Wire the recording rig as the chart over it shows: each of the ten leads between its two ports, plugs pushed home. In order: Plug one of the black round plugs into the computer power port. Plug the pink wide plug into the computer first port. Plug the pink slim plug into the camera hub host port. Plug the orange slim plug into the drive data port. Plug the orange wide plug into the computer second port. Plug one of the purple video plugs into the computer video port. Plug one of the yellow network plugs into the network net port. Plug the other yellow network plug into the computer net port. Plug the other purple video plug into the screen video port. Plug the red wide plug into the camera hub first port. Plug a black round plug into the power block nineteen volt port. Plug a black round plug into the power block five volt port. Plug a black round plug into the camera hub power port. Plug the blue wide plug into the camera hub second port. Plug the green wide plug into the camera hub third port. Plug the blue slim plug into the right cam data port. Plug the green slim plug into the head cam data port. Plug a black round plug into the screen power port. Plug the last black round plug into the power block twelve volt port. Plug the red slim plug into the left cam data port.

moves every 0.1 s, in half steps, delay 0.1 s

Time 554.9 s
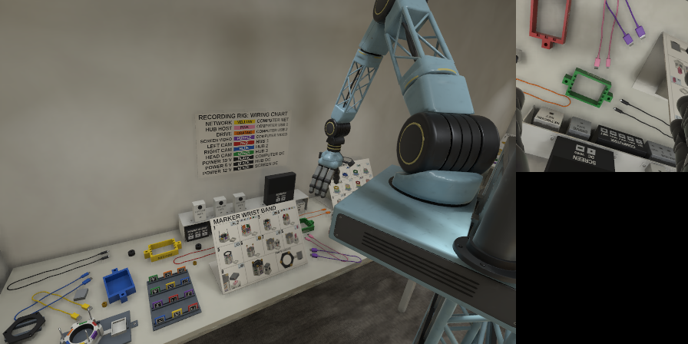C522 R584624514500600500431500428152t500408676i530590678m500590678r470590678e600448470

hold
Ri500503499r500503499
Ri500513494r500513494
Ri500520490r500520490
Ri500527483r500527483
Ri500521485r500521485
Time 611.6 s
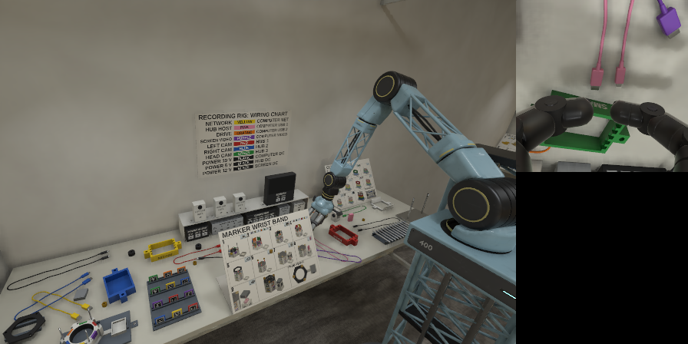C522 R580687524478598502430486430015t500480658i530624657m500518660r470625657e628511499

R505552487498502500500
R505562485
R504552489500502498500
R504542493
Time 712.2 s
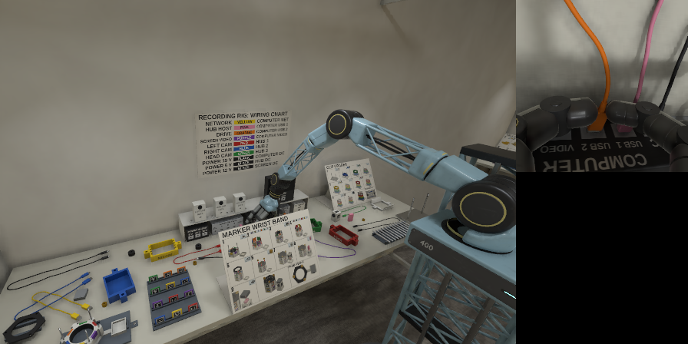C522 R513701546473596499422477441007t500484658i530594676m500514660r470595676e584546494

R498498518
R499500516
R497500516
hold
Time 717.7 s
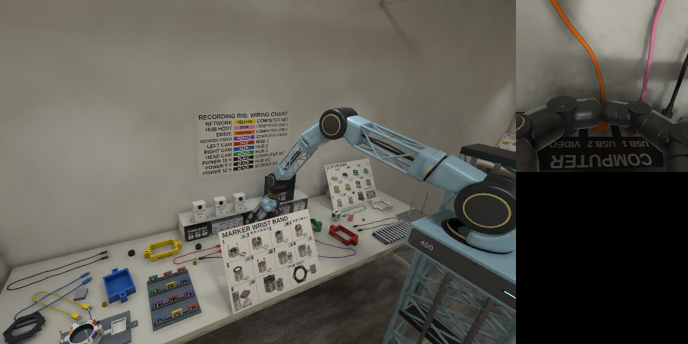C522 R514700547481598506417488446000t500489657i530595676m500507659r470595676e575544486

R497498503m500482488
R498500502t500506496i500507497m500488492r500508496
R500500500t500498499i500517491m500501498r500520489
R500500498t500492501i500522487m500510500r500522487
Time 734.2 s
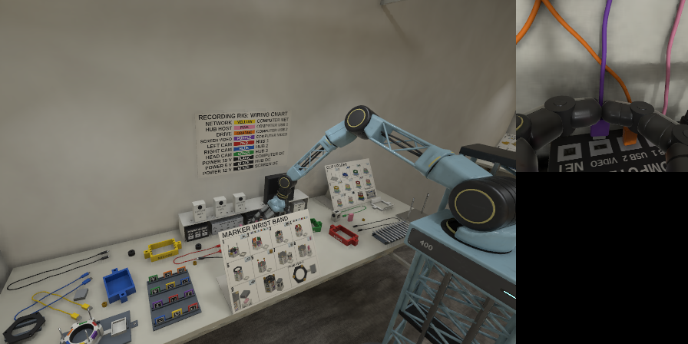C522 R525701544477597501412479457000t500487658i530609669m500509660r470609669e608546506

R495498503
R492498507
R492498509
R496500509
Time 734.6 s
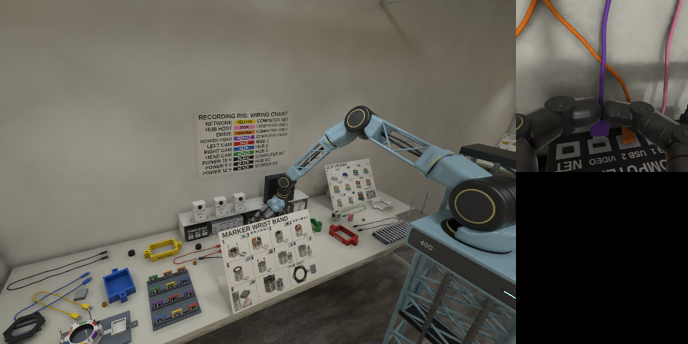C522 R524700545477597501412479457000t500487658i530609668m500509660r470609669e607546506

R496500507
R497500505
R497500505
R499500504
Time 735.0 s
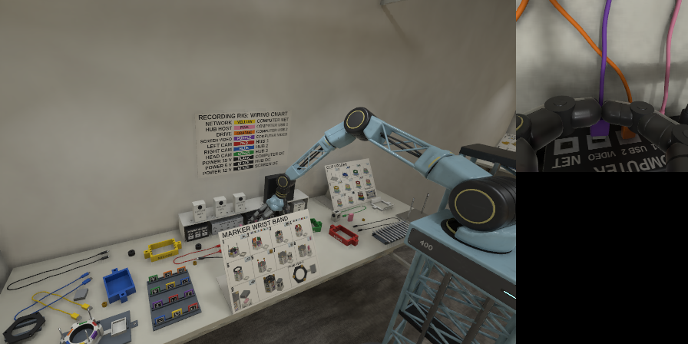C522 R523700546477597501412479457000t500487658i530609668m500509660r470609669e607548507

R499498504
R499498504
hold
R500500502
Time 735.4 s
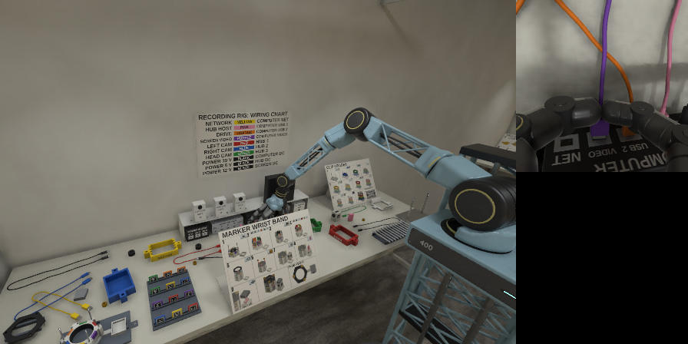C522 R523700547477597501412479457000t500487658i530609668m500509660r470609669e607548507

hold
hold
hold
R497498503500498500500t500504498m500495497
R496498507500492500500t500505497i500497502m500492495r500497502
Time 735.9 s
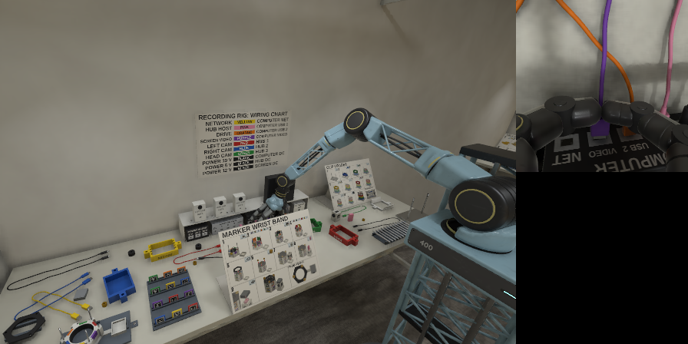C522 R523700548477597501412479457000t500487658i530609668m500509660r470609669e607549507

R496498509500488500500t500507496i500495504m500489493r500493504
R496496509500486500500t500509495i500493504m500487492r500492505
R496496509500488502500t500510494i500492505m500485491r500492504
R494498509t500512493i500492504m500483489r500494503
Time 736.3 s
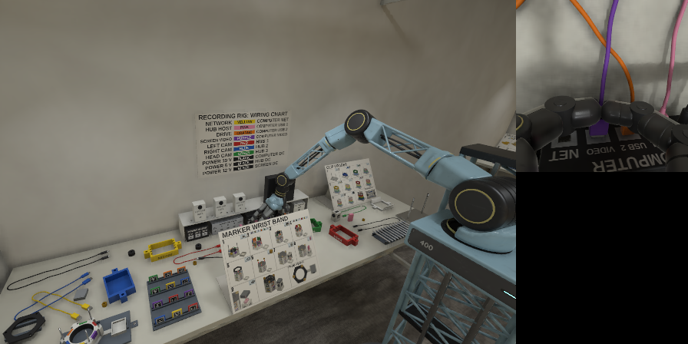C522 R523700548477597499415480452000t500487658i530606670m500509660r470605671e609551508

R494498509t500513492i500493503m500481488r500495502
R492496510t500514491i500495502m500480487r500496502
hold
Rr500498501
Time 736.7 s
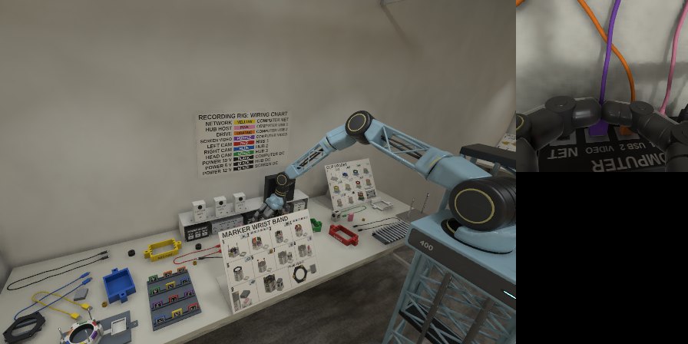C522 R523700549477597498417479449000t500488659i530596675m500508660r470597675e610552509

R494498511
hold
hold
R494496509
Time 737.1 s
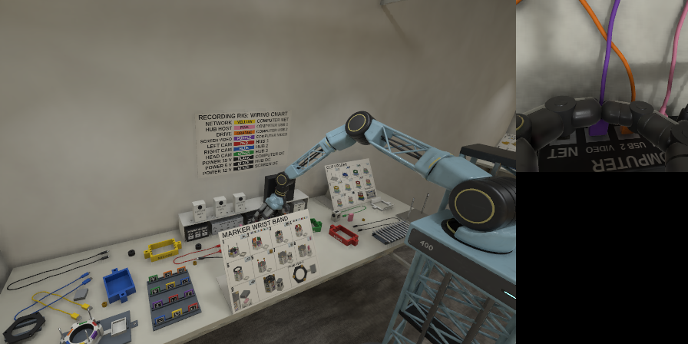C522 R522700549477597498417479449000t500488659i530595676m500508660r470595676e610552509

R492496509
hold
hold
hold
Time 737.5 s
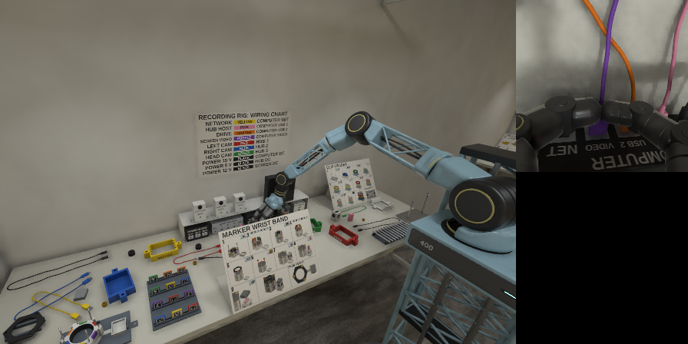C522 R522700550477597498417479449000t500488659i530595676m500508660r470595676e610553509

hold
R500498502
R500498498
R503498497t500509493i500507497m500486490r500507496
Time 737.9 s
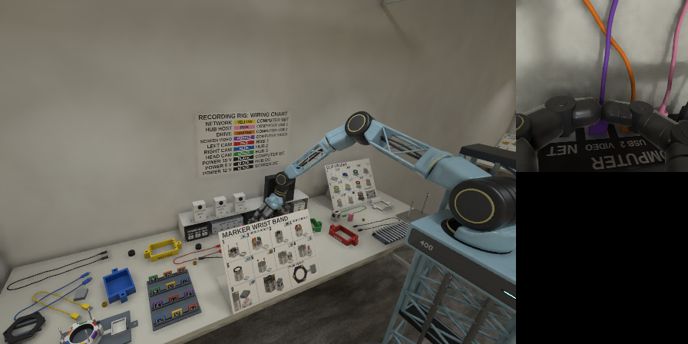C522 R522700550477597498417479449000t500488659i530595676m500508660r470595676e610552509

R504498493t500500497i500517491m500499496r500517491
Rt500493500i500522487m500508500r500522487
R504496493t500492500m500510500r500519487
R503490495i500513489r500514489
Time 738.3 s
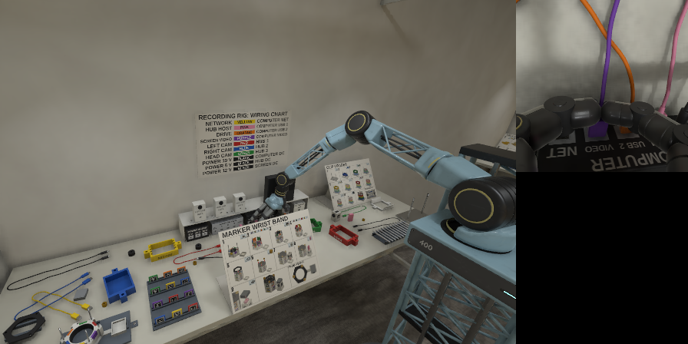C522 R522700549476597498417479449000t500487658i530607670m500509659r470607670e610552509

R504484493t500497500i500508493m500504501
R504470493
R502454492
R493422484500508498500
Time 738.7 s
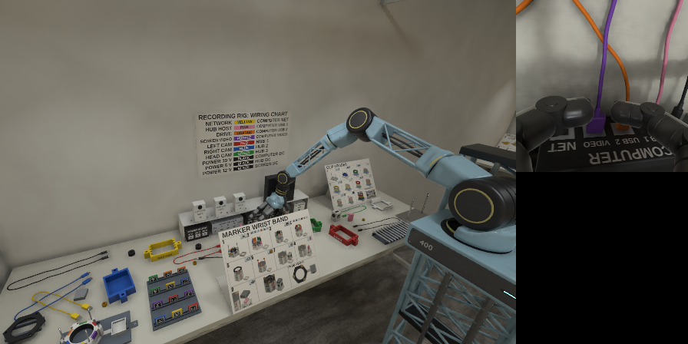C522 R523696548476597498417479448014t500480658i530624658m500518660r470624657e611548508

R485394474500518498500
R478378467500522500500
R479382465500526500500
R470396457500534498500
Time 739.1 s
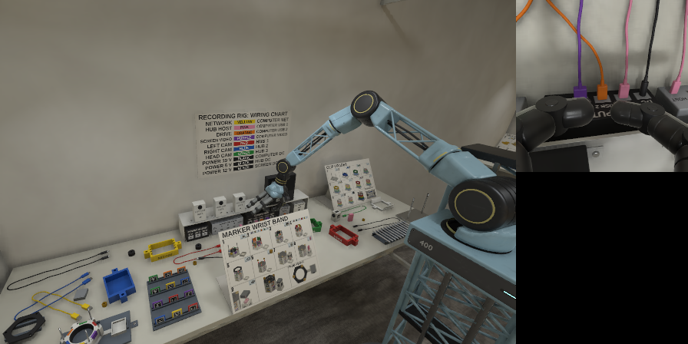C522 R521679544476597501413479456014t500480658i530624657m500518660r470624657e609528501

R461412443500542498500
R457436435500546498500
R456456439500548498500e430446418
R453468441501548496500e432462424
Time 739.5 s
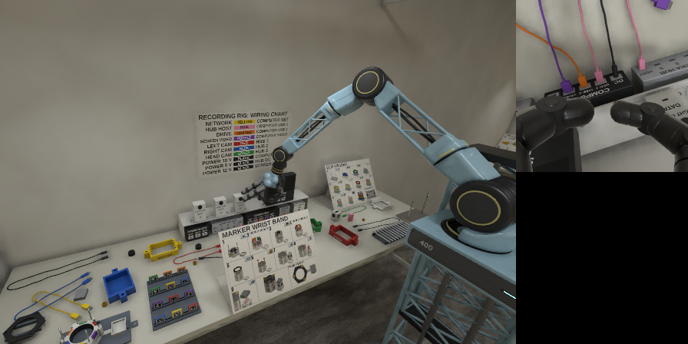C522 R513657532478597509403479485014t500480658i530624657m500518660r470625657e599508485

R454474439501548496500e437472429
R455478435501550496500e441480432
R455480435500552498500e445484433
R453480433502552498500e442488428
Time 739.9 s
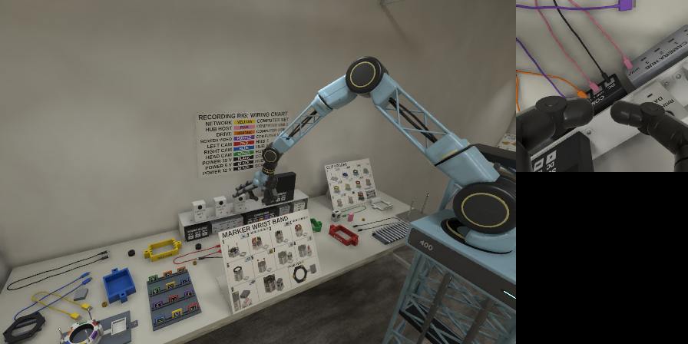C522 R504651519484597516404481521014t500480658i530624657m500518660r470625657e586501469

R451480430503552497500
R446476425501556496500
R443474420501560496500
R441474420501564496500
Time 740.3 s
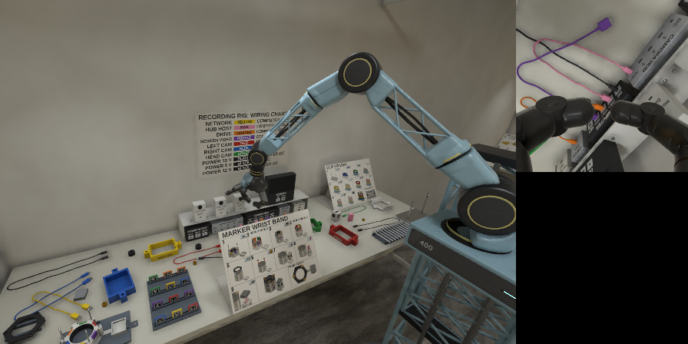C522 R493647504493598521420482558014t500480658i530624657m500518660r470625657e573499453

R437474413500568498500
R433472410498570498500e444524427
R433472410499570496500e446534437
R435472412499572496500
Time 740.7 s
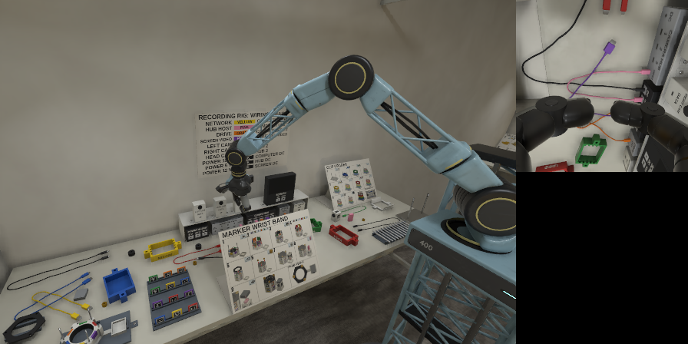C522 R481641486505598521458483589014t500480658i530624657m500518660r470625657e561502435

R435470411498572498500
R450476426498558498500
R475488462498528500500
R493498492498506500500
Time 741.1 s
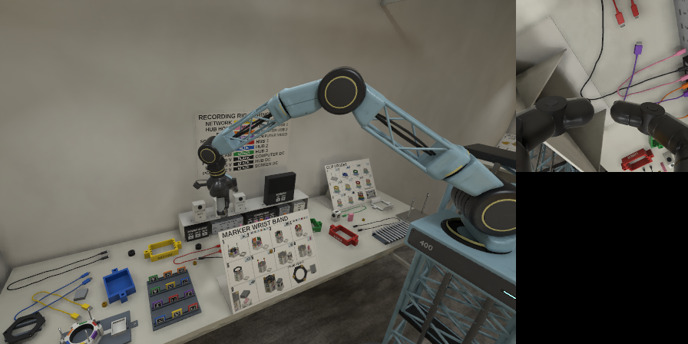C522 R468635467516598514506485599014t500480658i530624657m500518660r470625657e551510423

hold
hold
R500500500500500500500
hold
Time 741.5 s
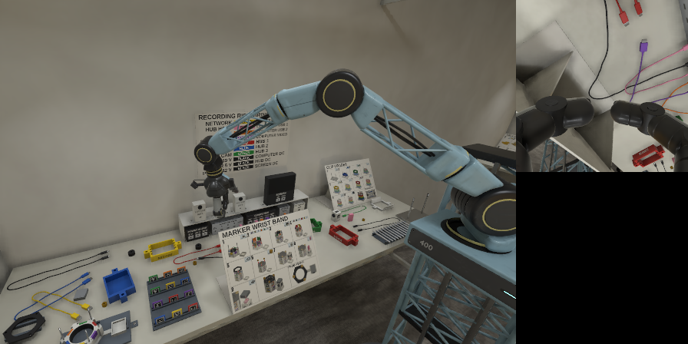C522 R467635466517598513509485598014t500480658i530624657m500518660r470625657e551511423

B503500500
B510500500
B518500500
R498502498 B526500501
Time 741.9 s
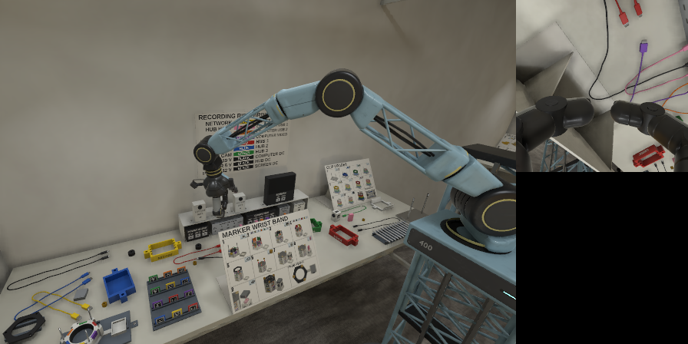C522 R466634466517598513510485598014t500480658i530624657m500518660r470625657e549511422

B533500501
B540500501
B546500501
B552500501
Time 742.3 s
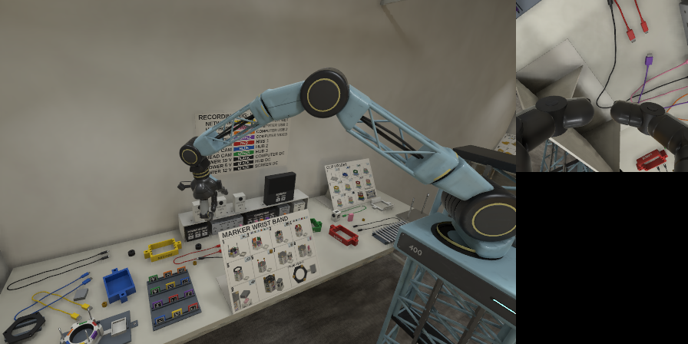C522 R456634461517598513510485598014t500480658i530624657m500518660r470625657e537511416

B557500501
B562500500
B566500500
B569500500
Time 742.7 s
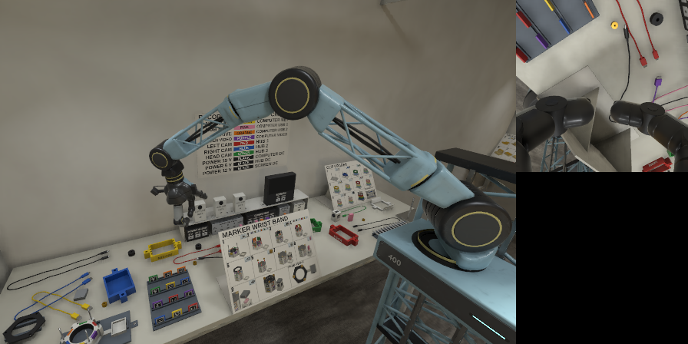C522 R432634449517598513510485598014t500480658i530624657m500518660r470625657e516511405

B571500499
B572500499
B573500500
B572500500
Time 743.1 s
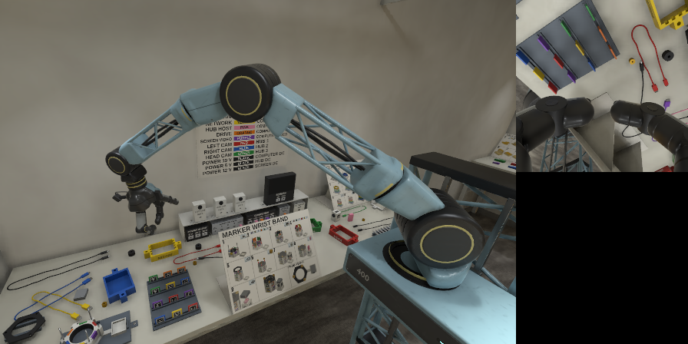C522 R406635435517598513510485598014t500480658i530624657m500518660r470625657e489511391

B571500499
B569500499
B566500500
B561500500
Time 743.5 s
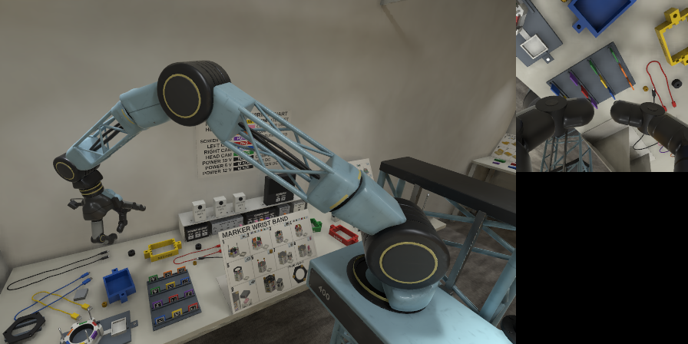C522 R378635421517598513510485598014t500480658i530624657m500518660r470625657e462511377

B556500500
B551500499
B546500499
B540500500
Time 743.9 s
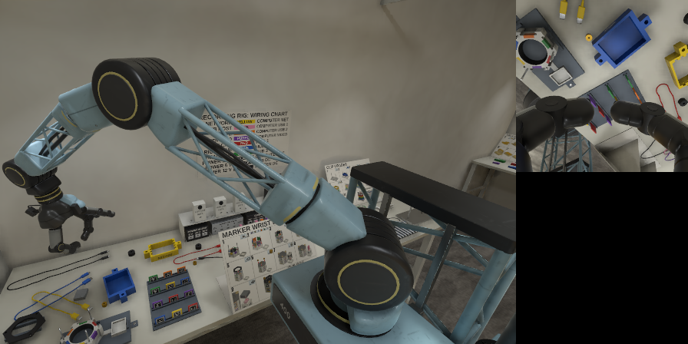C522 R359635411517598513510485598014t500480658i530624657m500518660r470625657e440511366

B532500500
B524500500
B517500500
B509500500
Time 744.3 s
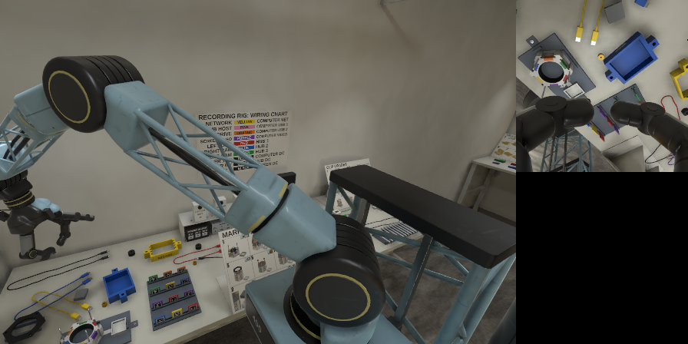C522 R344635404517598513510485598014t500480658i530624657m500518660r470625657e427511360

hold
hold
hold
hold
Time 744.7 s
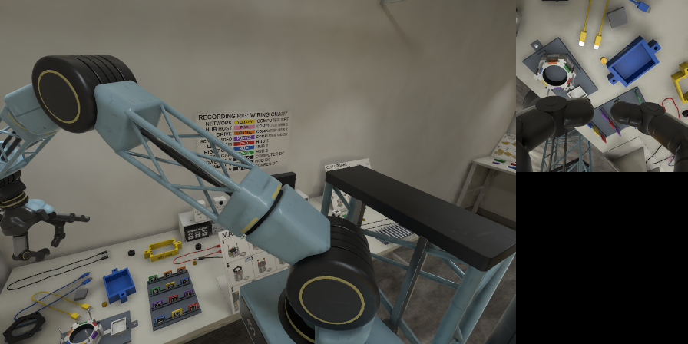C522 R342634403517598513510485598014t500480658i530624657m500518660r470625657e425511358

hold
hold
hold
hold
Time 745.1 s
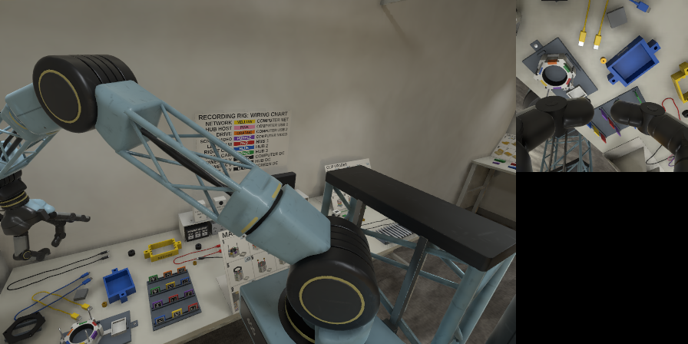C522 R342635403517598513510485598014t500480658i530624657m500518660r470625657e425511359

R498550498
R495598497
R493626496
R493620496
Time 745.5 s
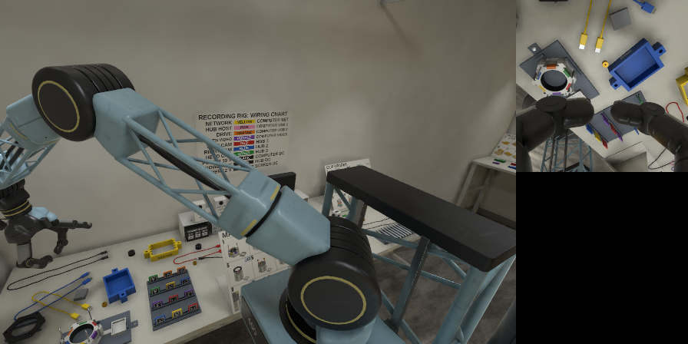C522 R342645402517598513510485598014t500480658i530624657m500518660r470625657e422517359

R499618496
R497620495e473576513
R495624497500500502500
R497616497
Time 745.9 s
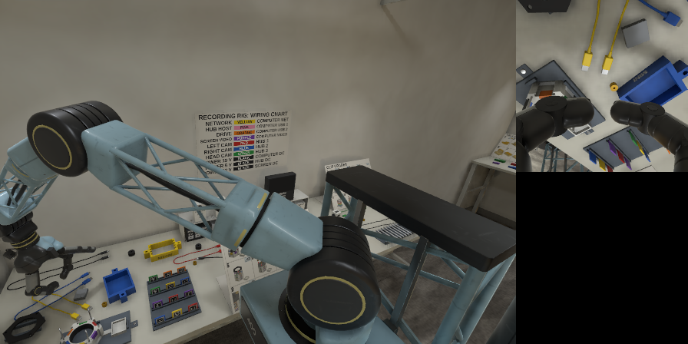C522 R340671402518598513510485598014t500480658i530624657m500518660r470625657e415534361

R497574497
R498526498
hold
hold
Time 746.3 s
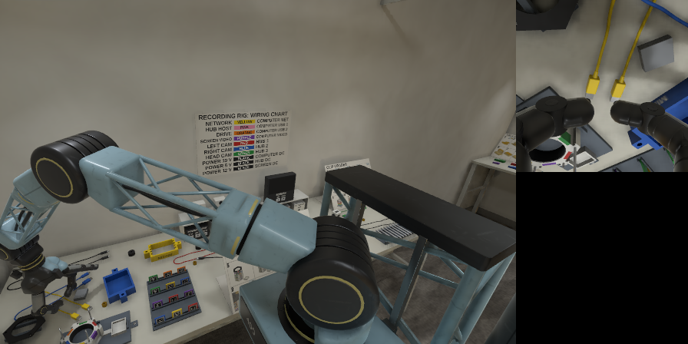C522 R339687401518598512510486598014t500480658i530624657m500518660r470625657e411546362

R498528502
R497556503
R497564503
R497554503
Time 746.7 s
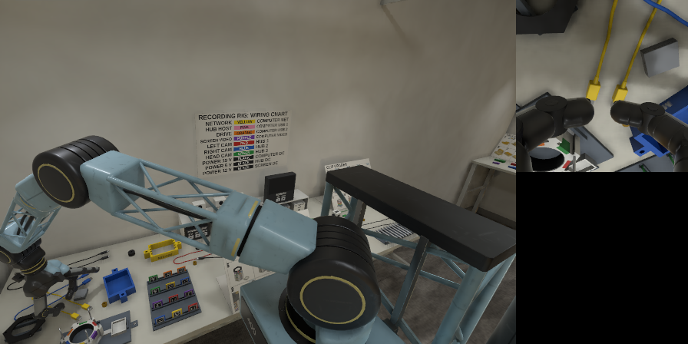C522 R339693402517598512510486598014t500480658i530624657m500518660r470625657e410550362

R500542502
R502534500
R500524500
R500518498
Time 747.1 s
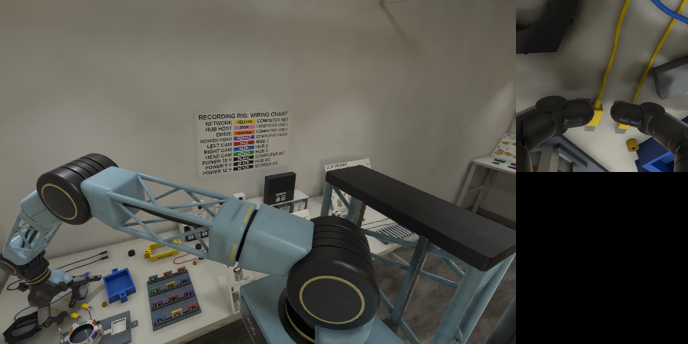C522 R339702402517598512510486598014t500480658i530624657m500518660r470625657e409559363

R500514498
R500510500
R500506500
Rt500502501m500498500
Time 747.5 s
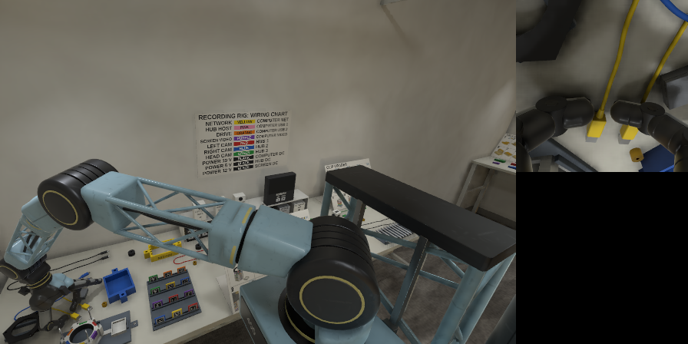C522 R339706402517598512510486598014t500481657i530624657m500518660r470625657e409562363

Rt500505501m500495500
R500502502m500495500
Rt500504501m500495500
Rt500503501m500495500
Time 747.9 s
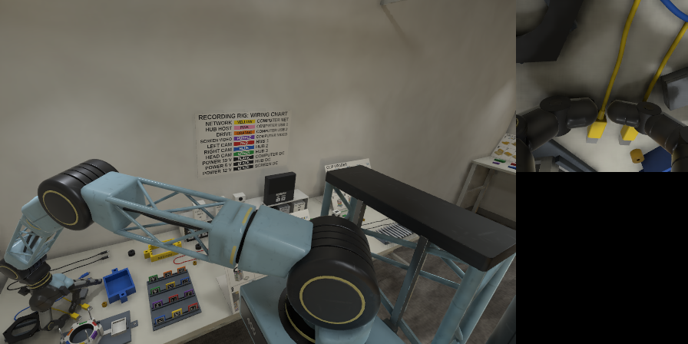C522 R339706402517598512510486599006t500485657i530624657m500514660r470625657e409562363

Rt500503501m500495500
Rt500503501m500495500
Rt500499500m500494499
Rt500500499m500497498
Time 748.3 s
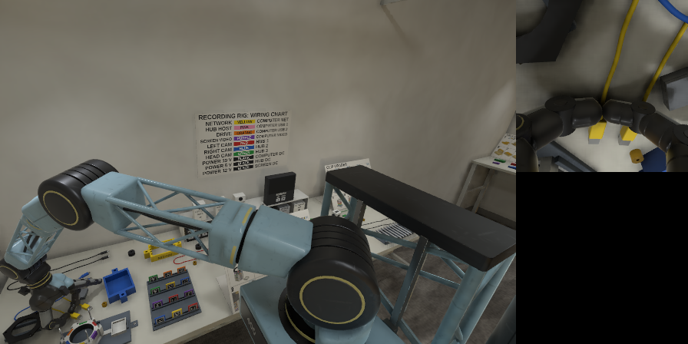C522 R339706402517598512510486599000t500488658i530624657m500510661r470625657e409562363

Rt500503498i500496503m500494496r500496503
R500500498i500493506r500493506
Ri500492506r500493506
R500498498t500503499i500492506r500492506
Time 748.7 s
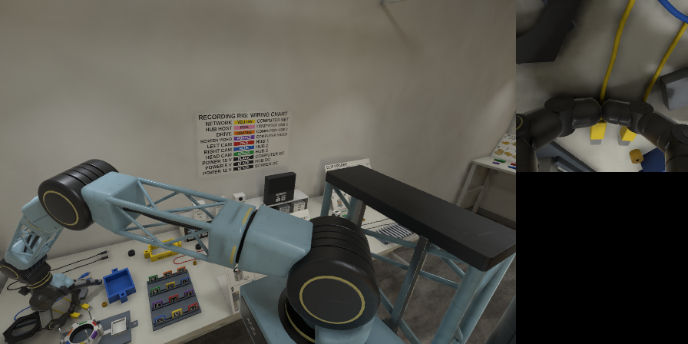C522 R339706402517598512510486598000t500488657i530621660m500508660r470621660e409562363

R502490500t500502499i500492506m500496498r500492506
R500480500i500494504
R500470500i500496503r500495503
R500466500r500498501
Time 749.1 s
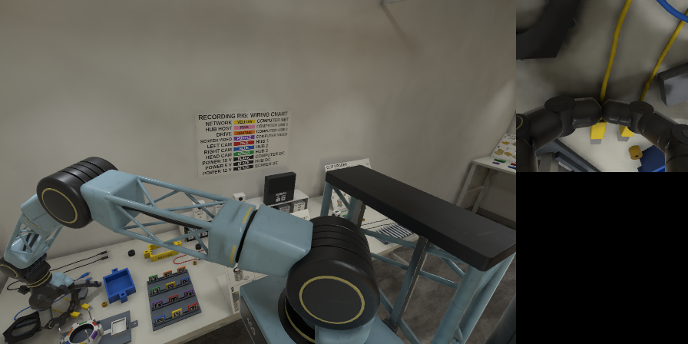C522 R339704402517598512510486598000t500487658i530611667m500509661r470612667e409560363

R500464500
R500464500
R502478500
hold
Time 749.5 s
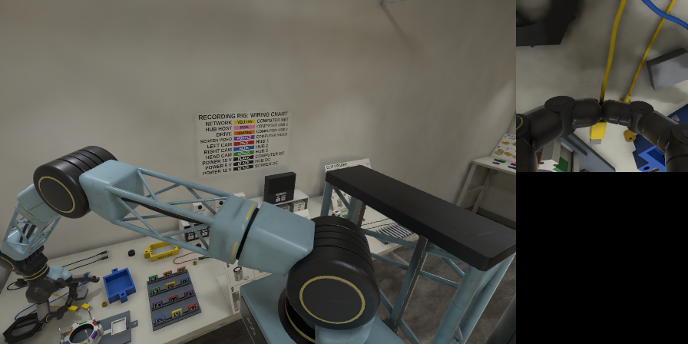C522 R339697402517598513510486598000t500487658i530610668m500509661r470610668e410554362

hold
hold
R489466506498500502500t500503499i500501499m500495497
R479434512495500503500t500504498i500496502m500493496r500496503e511468523
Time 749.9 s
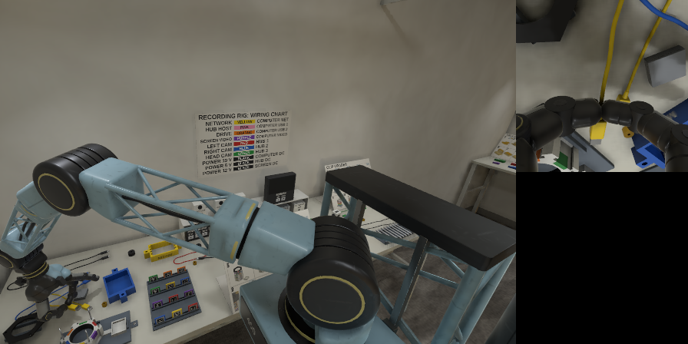C522 R339696402517598512510486598000t500487658i530610669m500509661r470610668e410553362

R474418517493500503500t500505497i500493504m500492495r500492505
R475422519494500501500t500503499i500493504m500494497r500493504
R472424517494500501500i500497502r500498501
R474424517494500501500i500501500
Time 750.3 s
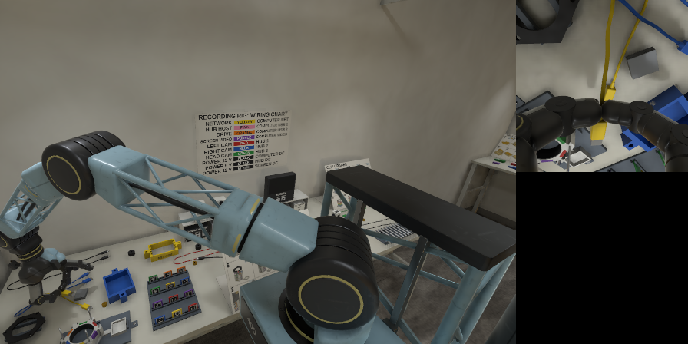C522 R334680405515598509510490599000t500488658i530604672m500509661r470604672e413546366

R475424519495500503500t500503498i500502499r500502499
R475424519495500503500i500502499r500502499
R473424519494500501500r500502499
R475424519494500501500
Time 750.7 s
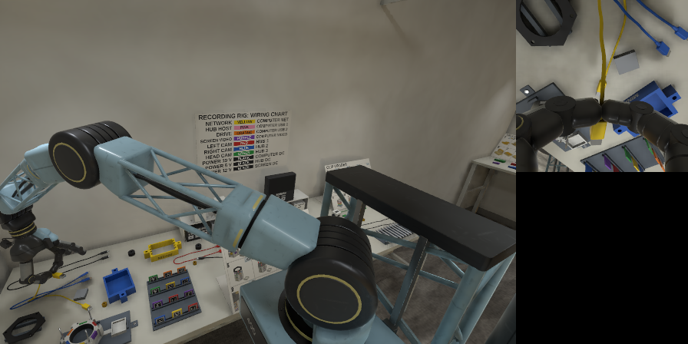C522 R328664409513599505510494599000t500488658i530605671m500508661r470605671e415542369

R477426520496500501500i500502499r500502499
R478424518496500501500
R480424516496500501500i500501499r500501499
R483424515496500501500
